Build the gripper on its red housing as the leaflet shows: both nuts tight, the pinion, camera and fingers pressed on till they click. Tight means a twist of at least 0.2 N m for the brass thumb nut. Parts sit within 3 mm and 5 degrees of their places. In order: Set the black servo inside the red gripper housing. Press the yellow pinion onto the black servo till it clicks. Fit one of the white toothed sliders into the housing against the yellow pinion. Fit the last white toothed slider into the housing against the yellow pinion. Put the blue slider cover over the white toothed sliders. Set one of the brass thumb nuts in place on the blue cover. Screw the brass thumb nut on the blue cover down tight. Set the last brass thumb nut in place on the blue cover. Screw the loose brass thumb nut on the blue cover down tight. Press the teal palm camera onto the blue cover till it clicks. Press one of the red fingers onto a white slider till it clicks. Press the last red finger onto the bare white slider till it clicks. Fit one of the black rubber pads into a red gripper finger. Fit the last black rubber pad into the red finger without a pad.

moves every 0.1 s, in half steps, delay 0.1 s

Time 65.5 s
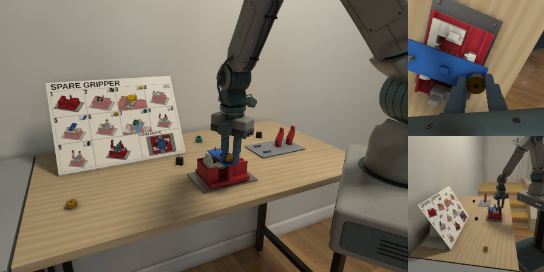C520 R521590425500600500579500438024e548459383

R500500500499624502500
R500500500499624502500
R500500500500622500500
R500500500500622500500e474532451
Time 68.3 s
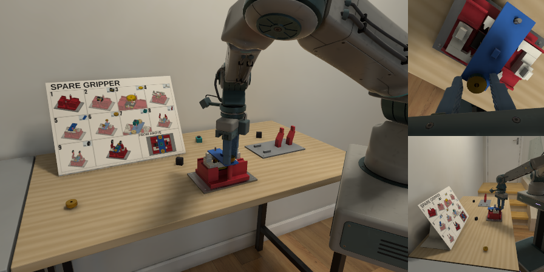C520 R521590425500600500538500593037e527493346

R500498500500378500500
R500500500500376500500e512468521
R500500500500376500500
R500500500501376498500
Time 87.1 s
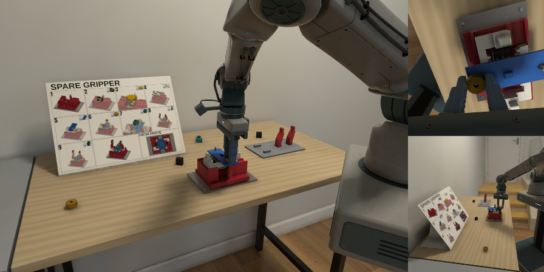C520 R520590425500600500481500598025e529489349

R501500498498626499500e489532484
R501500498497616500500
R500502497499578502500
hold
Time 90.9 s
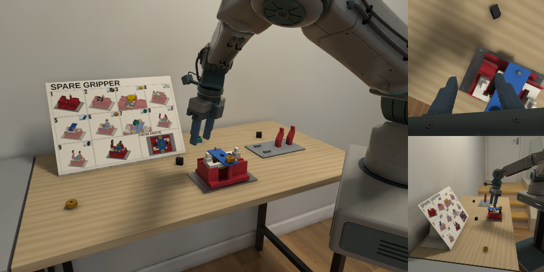C520 R496579433480597510555503584052e529489348

R349532514531460536500e483506540
R350528507534466535500e483506542
R353522502535472534500e485504544
R364516498534480528500e485504546
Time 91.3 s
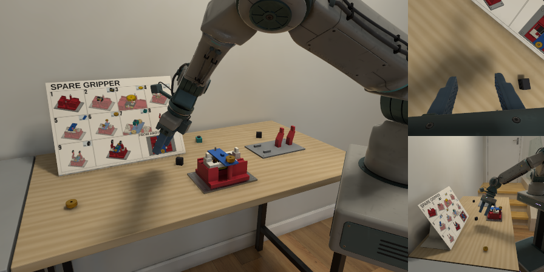C520 R466586436454587520530494595052e525491356

R379514494530490523500e487506548
R397512487527498518500e488506546
R414512481521502508500e491504546
R433514472514506501500e492504544
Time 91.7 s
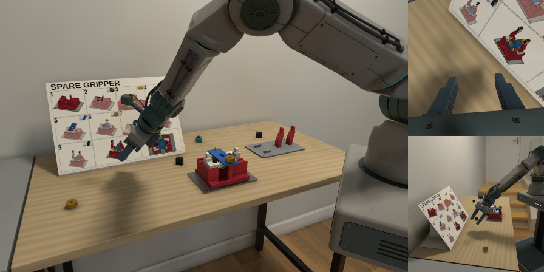C520 R441590435439573532523477595052e523491366

R449516464506508492500
R463520452496508485500e494504541
R473516442490506480500e496500542
R483514430482500477500e498498539
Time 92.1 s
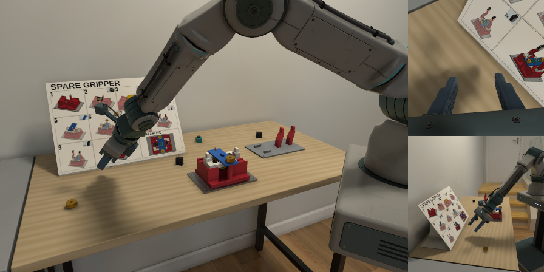C520 R430593428444573539526471592052e522492375

R486506422477496478500e501498538
R490500417473492480500e501498536
R490492420473488482500e502498534
R492486424474486485500e501498528
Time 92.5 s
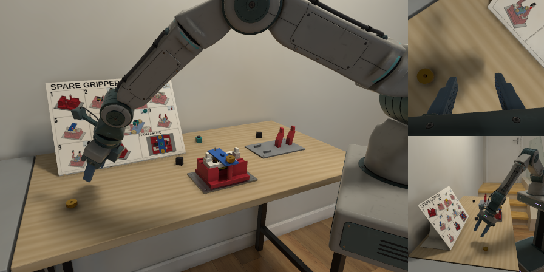C520 R427595413456586527521481596052e521492382

R493484432477486488500e502500524
R495482444480488490500e501500518
R497486460485492494500e501500516
R497490478490494497500e500500510
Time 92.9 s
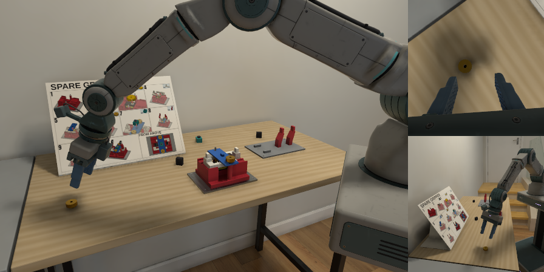C520 R425592400462592510512494599052e522492386

R500496490e499500504
Re500500503
hold
hold
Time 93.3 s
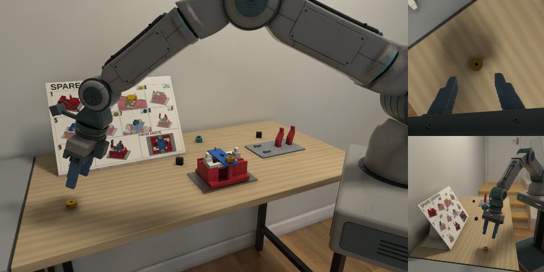C520 R425591396463593503509500600052e522492387

hold
R494514501
R487530500
R482548501
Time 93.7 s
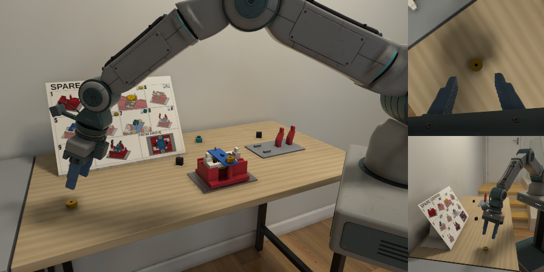C520 R424592396463593503509500600052e522492388

R479556502
R479558502
R479554502
R483542502
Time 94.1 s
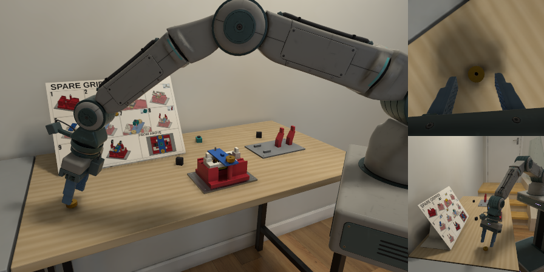C520 R420602396464593503509500600052e518503388

R489530502
R494516501
hold
hold
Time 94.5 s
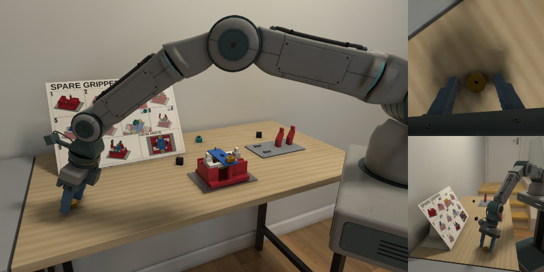C520 R418609397464593503509500600052e515510388

R500498500500500500460
R500498500500500500460
R502500501500500500460
hold
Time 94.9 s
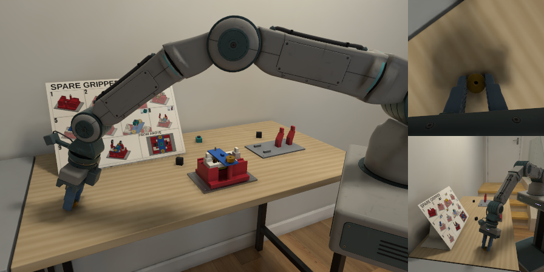C520 R418609397463593503509500600024e515510388

hold
hold
R503478502500502500500
R512456507
R534434521500506500500
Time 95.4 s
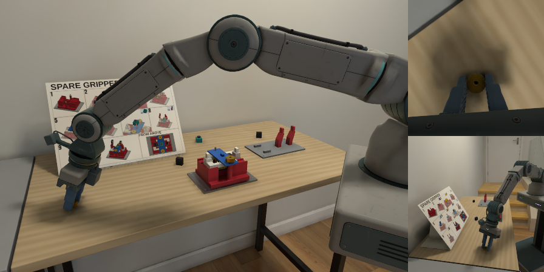C520 R418608397464593503509500600024e516509388

R559430535498512499500
R584434548497516500500
R599442555497518500500
R608454559497518500500
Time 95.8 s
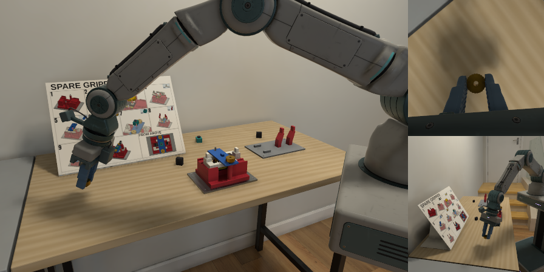C520 R426596401463593505515501599024e523491390

R610460560497518500500
R613468563497518498500
R615472564497518498500
R615478564498520496500
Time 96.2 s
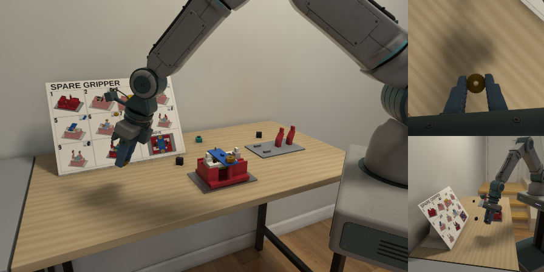C520 R451586414463593508528503596024e536473395

R615482564500520497500
R615484564501520496500
R618488566502520497500
R618492566502520497500
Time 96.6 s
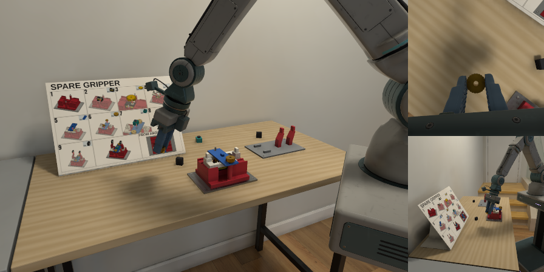C520 R474582427466593512541503591024e548461399

R616496565504520498500
R615502564504518498500
R607508561503514500500
R584516548502510501500
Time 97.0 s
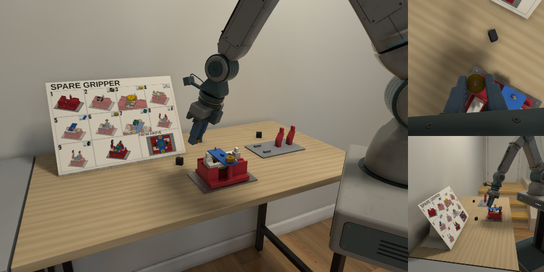C520 R498581439469593519553500585024e559455402

R556522532
R528518513
hold
hold
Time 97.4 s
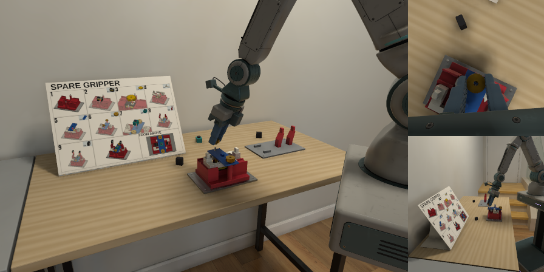C520 R510585446470593521557500582024e565454409

hold
hold
R500506500
R498514499
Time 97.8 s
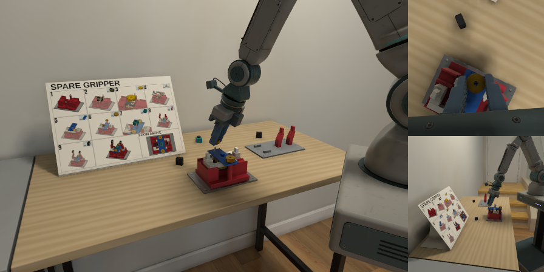C520 R510585446470593521557500582024e565454409

R498516499
R498514499
R500512500
R500512500
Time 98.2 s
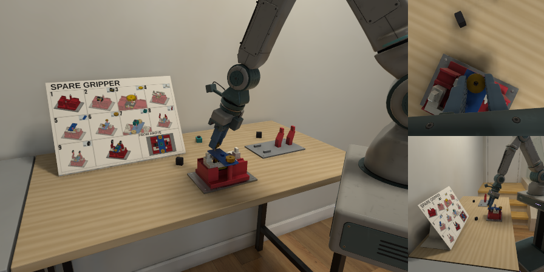C520 R510587446470593521557500582024e563455410

R499508502
R500504500
hold
hold
R500502500500500500513
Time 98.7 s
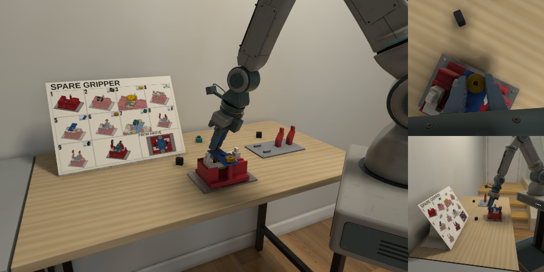C520 R510589446470593521557500582024e562456411

hold
R500500500
hold
R500500500494498488500
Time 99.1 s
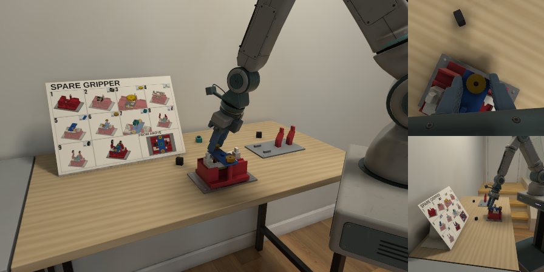C520 R510589446470593521557500582037e561456411

R500506500483494470500
R500506500482470461500
R500504500489432462500
R503502500494402468500
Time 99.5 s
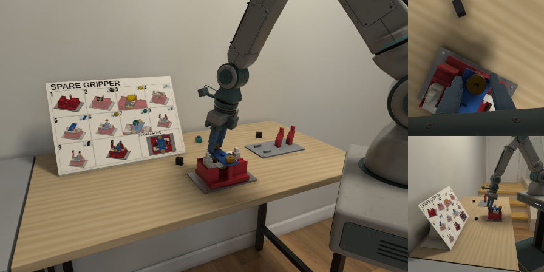C520 R510590446484598511550498587037e559458412

R501502498494392475500
R500502500494390481500
R502502501497388490500
R500500500500386497500
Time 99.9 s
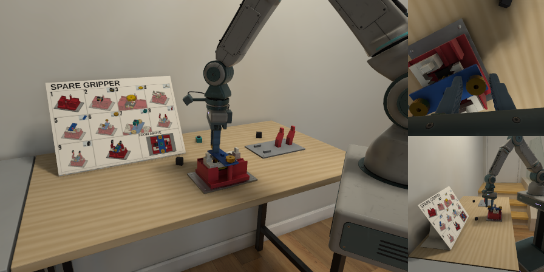C520 R510590446499600500481499598037e560462422

R501500498500386500500
R500500500500388500500
R500502500500388500500
R500500500500388500500
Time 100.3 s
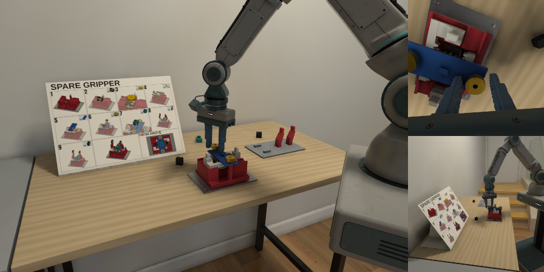C520 R510590446500600500417500555037e564464429

R500500500500386500500
R500500500500386500500
R500500500500388500500
R503500500500398500500
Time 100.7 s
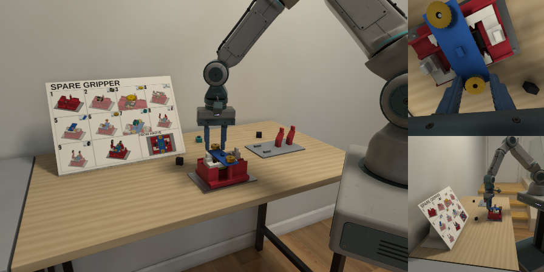C520 R510590446500600500402500479037e569467436

R500500500500416500500
R500500500500444500500
R500502500500474500500
hold
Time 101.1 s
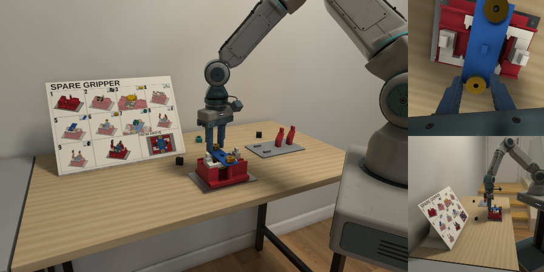C520 R510590446500600500430500428037e573470441

R500500500
hold
hold
R501498498
R501498498500500500463
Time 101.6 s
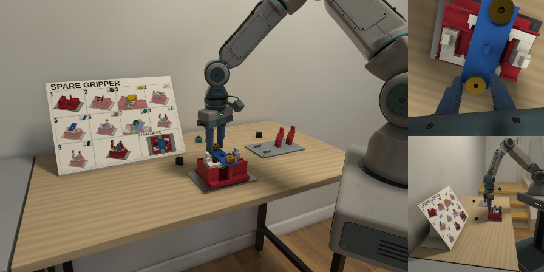C520 R510590446500600500433500426037e573470442

hold
hold
hold
R500500500500508500500
R500500500500548500500
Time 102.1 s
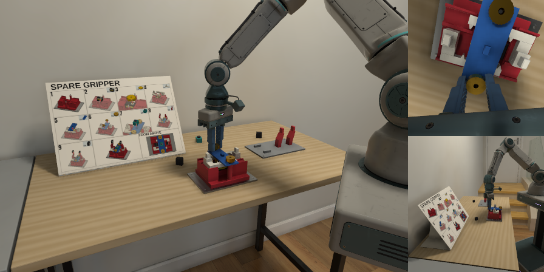C520 R511590446500600500433500426025e573470442

R500500500500592500500
R500500500500618500500
R500500500500622500500
R500500500502622501500
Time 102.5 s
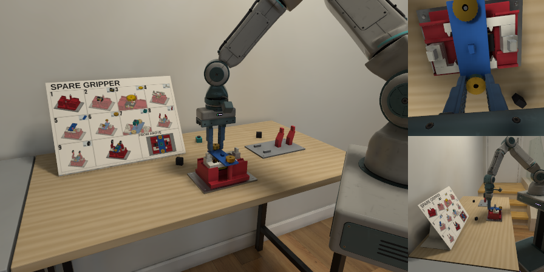C520 R511590446500600500405500470025e570467437

R500500500502624501500
R500500500499624502500
R500500500499624502500
R499500502500622500500
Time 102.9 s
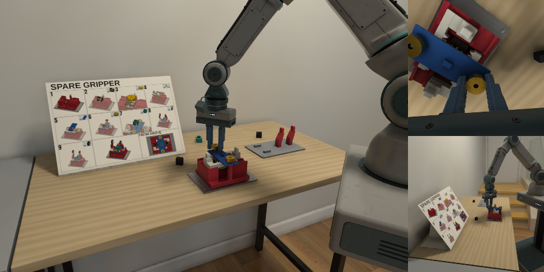C520 R511590446500600500410500543025e565464429

R499500502500622500500
R499500502500622500500
R497500500500624500500
R497500500500624500500
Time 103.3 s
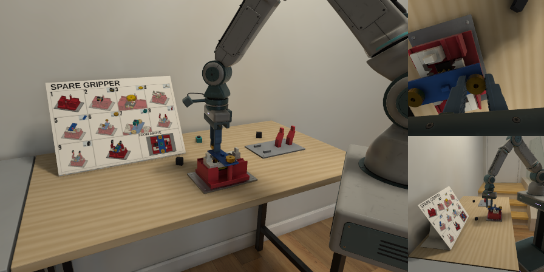C520 R511590446500600500484500599025e560463422

R497500500500624500500
R497500500500622500500
R497500500500622500500
R497500500500622500500
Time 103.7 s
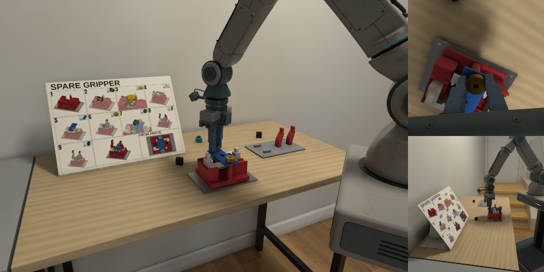C520 R511590446500600500564500576025e554462414

R497500500499624502500
R497500500500624503500
R497500500502624501500
R497500500500622500500
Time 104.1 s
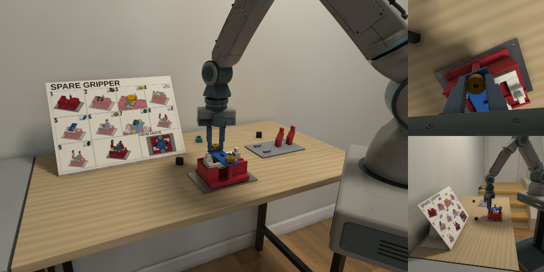C520 R511591446500600500599500512025e549463407

R497500500499622502500
R497500500499622502500
R497500500500624500500
R497500500500624500500
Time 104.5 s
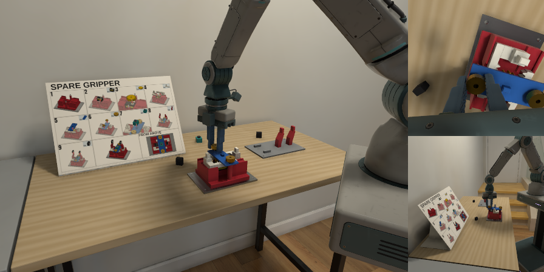C520 R511591446500600499566499425025e544465399

R497500500500616500512
R497498500500574500500
R500500500500530500500
hold
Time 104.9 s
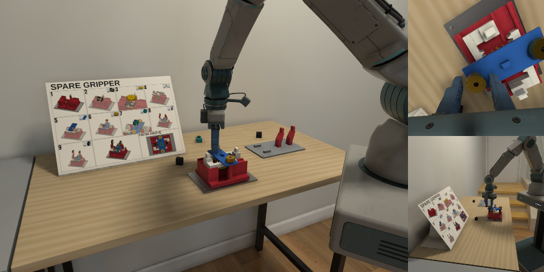C520 R510590446500600500498500400037e539468392

R501502498500492500500
R501500498500452500500
R500500500500408500500
R502500501500382500500
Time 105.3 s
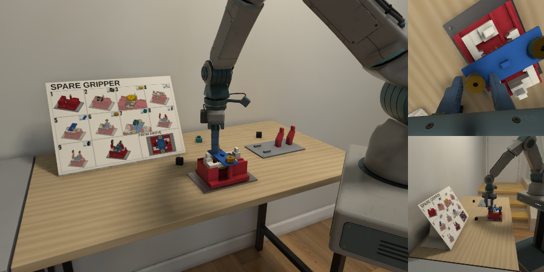C520 R510591446500600500507500400037e540468393

R500500500501376498500
R500500500501376498500
R500498500500378500500
R502500501500378500500
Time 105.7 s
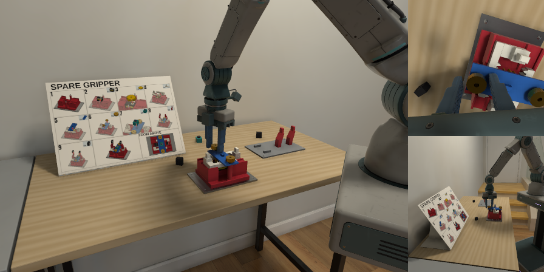C520 R510591446501600500579500439037e545465401

R502500501500376500500
R500500500500376500500
R499500502500378500500
R500500500500378500500
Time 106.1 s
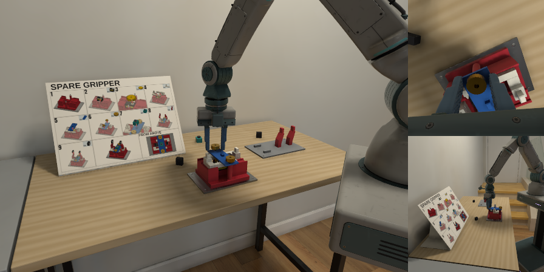C520 R510591446500600500598500520037e550463408

R500500500500378500500
R500498500500376500500
R502498501501376498500
R501500498501378498500
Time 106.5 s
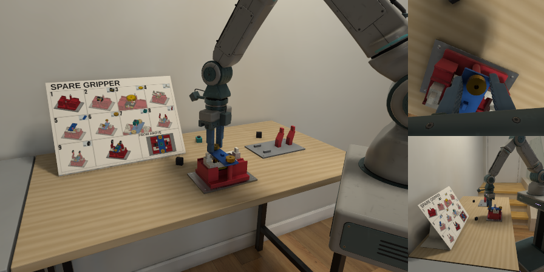C520 R510590446500600500549500587037e556462416

R501500498500378500500
R500500500500378500500
R502500501500376500500
R500500500501376498500
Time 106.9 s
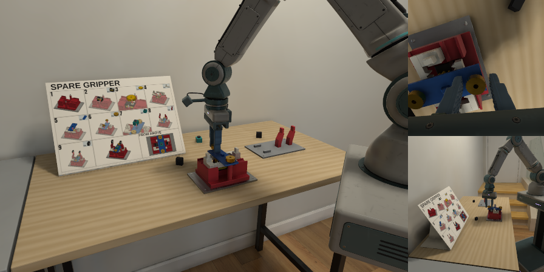C520 R510590446500600500466500594037e561463423

R500500500500378500500
R500500500500378500500
R501500498500378500500
R500500500500376500500
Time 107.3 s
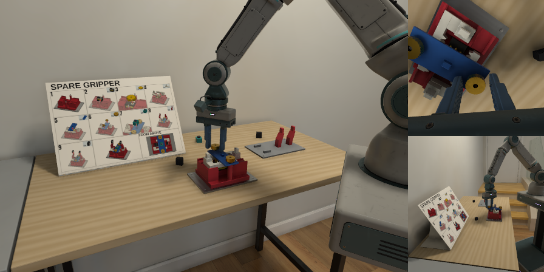C520 R510590446500600500407500536037e566465431

R501500498500376500500
R502500501500378500500
R501500498500386500500
R500500500500424500500
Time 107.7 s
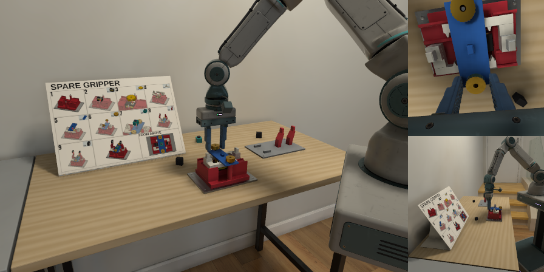C520 R511590446500600500412500452037e571468439

hold
hold
hold
R500500500500500500463
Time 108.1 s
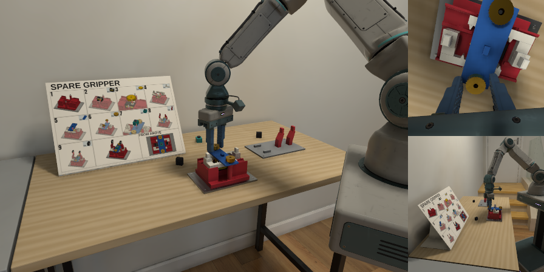C520 R510590446500600500433500426037e573470442

hold
hold
hold
R500500500500526500500
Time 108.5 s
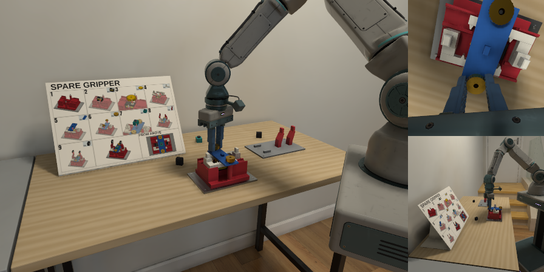C520 R511590446500600500433500426024e573470442

R500500500500572500500
R500500500500608500500
R500500500500622500500
R500500500500624500500
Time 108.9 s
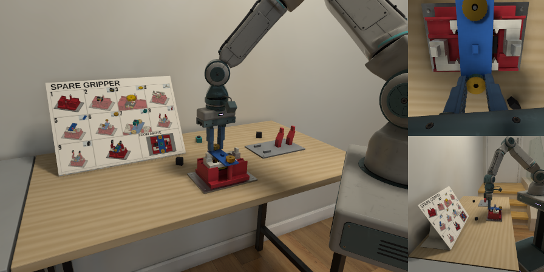C520 R511590446500600500409500460024e571468438

R500500500500624500500
R500500500500624500500
R499500502500622500500
R499500502500622500500
